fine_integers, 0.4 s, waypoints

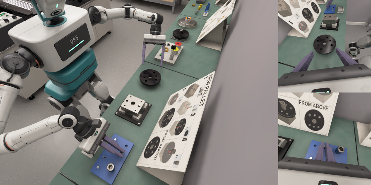R 549 -286 48, 67 7 -74, 10 -99 0, 8. L 449 250 83, 23 -66 -71, -94 -33 0, 100. Base. Camera 710 -409 695, -29 54 -79, 89 46 -1
54880,-28604,4835,-28966,-1460,-11114,848,44852,25009,8337,20914,-14762,8539,10000,0,0,0

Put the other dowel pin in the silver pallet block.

52153,-22419,11890,-28516,-2937,-10977,0,44845,25027,8344,20912,-14761,8544,10000,5,0,0
